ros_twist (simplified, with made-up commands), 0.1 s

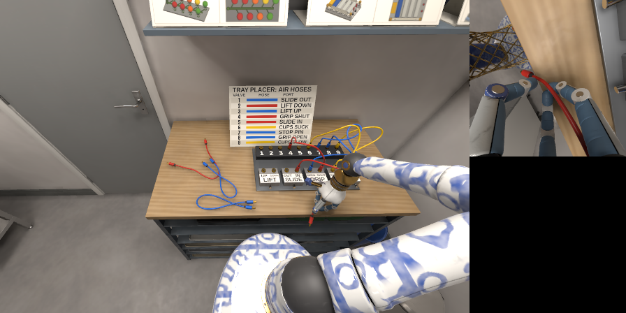R 347 -186 27, -10 13 -99, 62 -77 -16, 13, tips 0 -26 147, 7 4 147, -8 4 147. Base. Head 0 50. Camera 17 151 736, 64 0 -77, 0 -100 0

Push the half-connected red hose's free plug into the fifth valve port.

twist: {linear: {x: 0.004, y: 0.000, z: -0.001}, angular: {x: 0.34, y: 0.22, z: -0.70}}
gripper: {position: 0.013}
thumb: {thumb_x: 0.000, thumb_y: 0.000, thumb_z: 0.000}
index: {index_x: 0.000, index_y: 0.000, index_z: 0.000}
middle: {middle_x: 0.000, middle_y: 0.000, middle_z: 0.000}
cmd_vel: {linear: {x: 0.000, y: 0.000}, angular: {z: 0.00}}
head: {pan: 0.00, tilt: 0.00}
